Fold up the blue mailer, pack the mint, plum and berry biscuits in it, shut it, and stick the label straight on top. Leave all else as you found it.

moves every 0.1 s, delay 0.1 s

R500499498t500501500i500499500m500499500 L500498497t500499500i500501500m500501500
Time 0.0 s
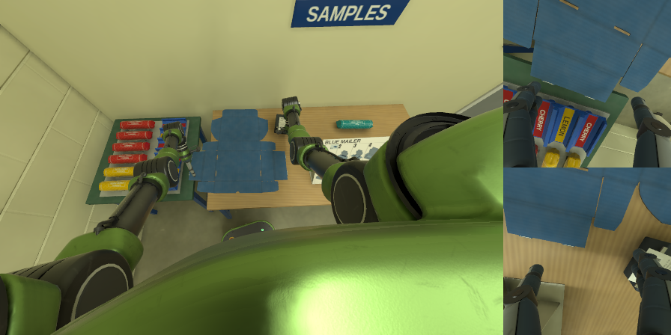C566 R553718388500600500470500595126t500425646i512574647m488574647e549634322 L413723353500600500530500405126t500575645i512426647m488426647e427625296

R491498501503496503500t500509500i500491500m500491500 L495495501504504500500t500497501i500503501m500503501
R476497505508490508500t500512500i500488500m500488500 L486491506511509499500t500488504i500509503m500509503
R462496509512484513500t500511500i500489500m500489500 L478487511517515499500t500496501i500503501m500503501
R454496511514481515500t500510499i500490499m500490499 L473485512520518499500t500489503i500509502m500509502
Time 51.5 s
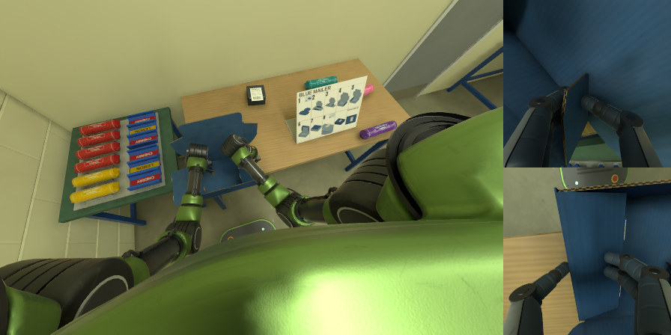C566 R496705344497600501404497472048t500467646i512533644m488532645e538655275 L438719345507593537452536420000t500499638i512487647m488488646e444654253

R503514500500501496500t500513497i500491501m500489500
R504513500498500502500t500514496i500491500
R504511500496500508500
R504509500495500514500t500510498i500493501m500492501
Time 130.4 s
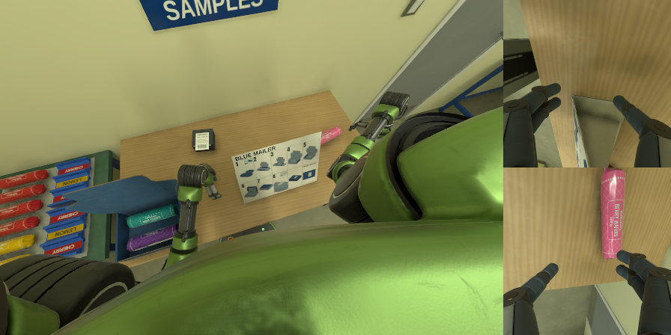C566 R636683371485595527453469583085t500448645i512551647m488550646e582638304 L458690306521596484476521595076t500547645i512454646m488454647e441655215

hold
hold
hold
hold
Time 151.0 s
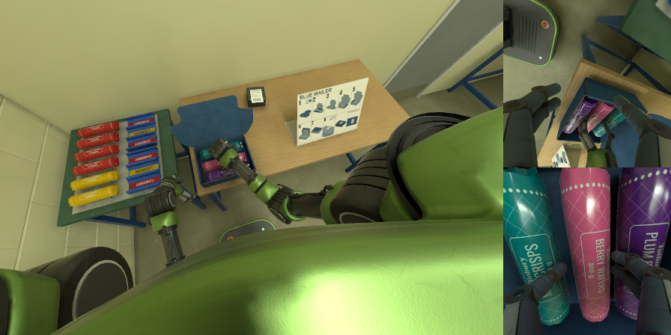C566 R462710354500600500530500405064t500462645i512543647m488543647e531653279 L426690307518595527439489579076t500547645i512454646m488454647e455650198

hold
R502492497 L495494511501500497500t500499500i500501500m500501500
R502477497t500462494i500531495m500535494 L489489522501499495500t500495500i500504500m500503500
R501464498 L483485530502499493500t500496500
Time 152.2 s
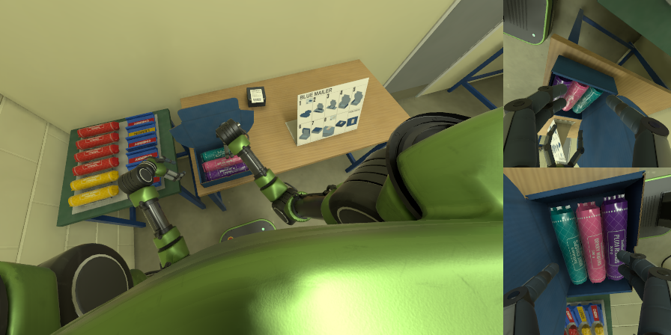C566 R475680359484599501519504402079t500453646i512547647m488550647e539655276 L413679329536587534436497577055t500536645i512464646m488463646e445656227

R559481525499509520500t500511500i500489500m500488500 L481485529504500493500t500495500i500504500m500504500
R555483526498508519500t500505500i500495500m500489500 L481485529504500493500t500500501
R551484526498507518500t500505500i500495500 L481485529504500493500t500497500
R547485529498507517500t500504500i500495500m500495500 L481485529504500494500t500492498i500506499m500506499
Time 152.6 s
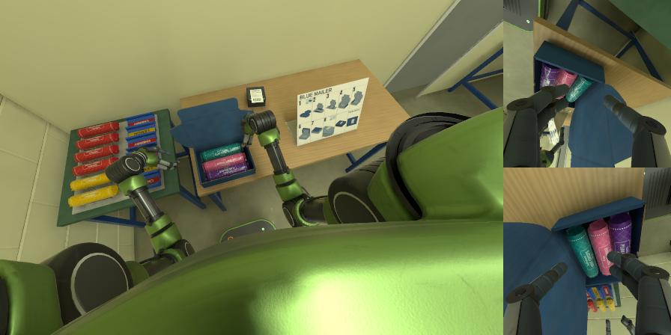C566 R494674368461592502507506400057t500463646i512536647m488537647e545655274 L406674340544582538436499577049t500533645i512467646m488466646e437656238

R543486532498506517500t500505500m500495500 L481485529504500494500t500497500i500505500m500505500
R538486537498506517500t500505500i500495500m500495500 L481485529505501494500t500500501i500500501m500501500
R533485542497506517500t500505500i500495500m500495500 L481485529505501494500t500498500i500502500m500502500
R527484550498506517500t500505500i500495500m500495500 L481485529505501494500t500498500i500502500m500502500
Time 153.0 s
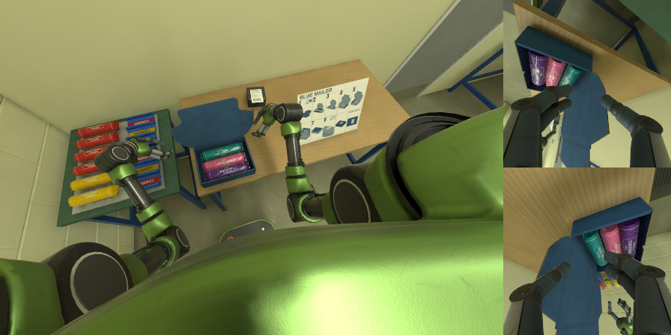C566 R508669380443582503499503400046t500468646i512531647m488532647e548654282 L400669350550576541436500577042t500530645i512470647m488470646e430653248

R522484552498506516500i500495500m500495500 L482485527505500494500t500496499i500503499m500503500
R515488538499505511500t500505498i500497499 L487489519t500492498i500507499m500507499
R508493520500503506500t500501500i500498500 L494494509502500498500t500500501i500501500m500500501
Lt500495499i500504499m500504499
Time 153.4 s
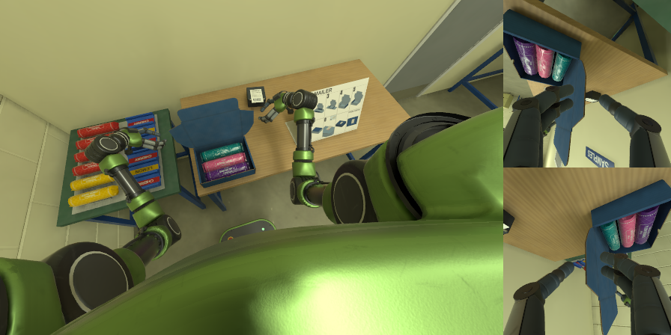C566 R515664395430572505492500400036t500474645i512526646m488527647e550651292 L394664358555571544437501577032t500523644i512475646m488475646e424650254

Lt500504502i500499501m500499501
Lt500503501
hold
L500500500
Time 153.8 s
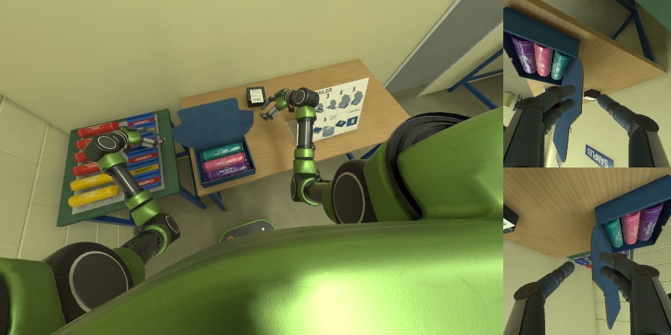C566 R515664396430571506492500400036t500473646i512526647m488526647e550651293 L394664359555571544437500578035t500526645i512474646m488474647e424651255

hold
R501500500
hold
hold
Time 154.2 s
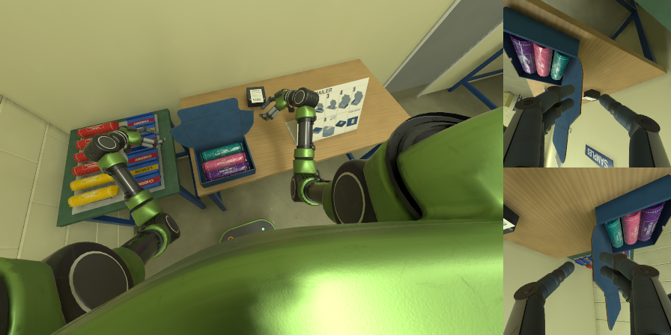C566 R515664396430571506492500400036t500473646i512526647m488526647e550651293 L394664359555571544437500578036t500527646i512474647m488474647e424650254

hold
hold
R490503496t500501500 L510503503t500499500m500501500
R480506493499500500500t500505498i500497499m500497499 L520506506t500495499i500503499m500504499
R472509491t500503500i500497500m500497500 L528508509t500497500i500503500m500503500
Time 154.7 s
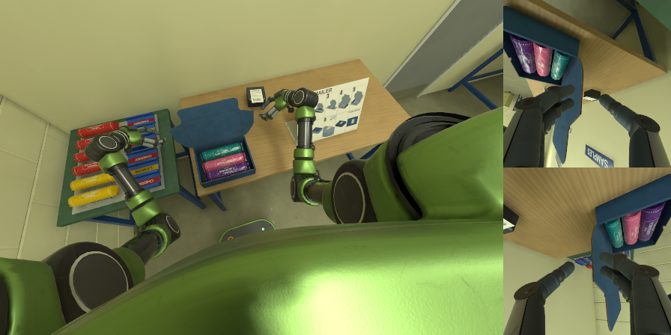C566 R511665395430571506492500400033t500475645i512525646m488525646e550651292 L398666360555571544437501578032t500525645i512475646m488476646e425651254

R469508491t500506498i500496499m500496499 L529508510499500500500t500494498i500504499m500504499
R469509491t500502501i500498501m500498501 L530508510t500498500i500502500m500502500
R471508491t500503499i500497499m500497499 L528509509t500496499i500502499m500503499
R480506492499501500500t500509497i500492498m500492498 L521506505t500491497i500507498m500508498
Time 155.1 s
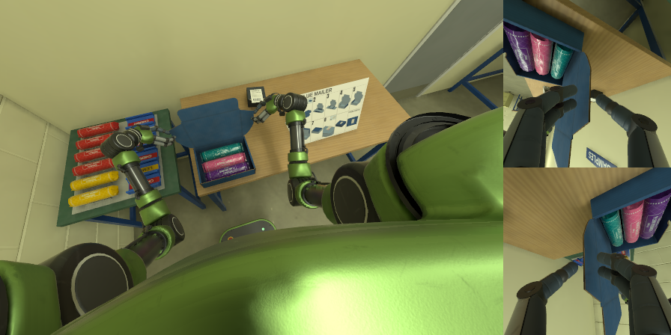C566 R502668393430571505492499400027t500478645i512522646m488523646e547652289 L407668364555571543437501578026t500521645i512478646m488478646e429652254

R490502494500502500500t500504500i500495500m500495500 L511503501500499500500t500497501i500503501m500504501
R498500496500503500500 L504500498500498500500t500498501i500502501
R500500496t500500502i500498501m500498501 L501499497500497500500t500500502i500502501m500502501
R501500497500502500500t500502502i500496501m500496501 L501499497t500497501i500504500m500505500
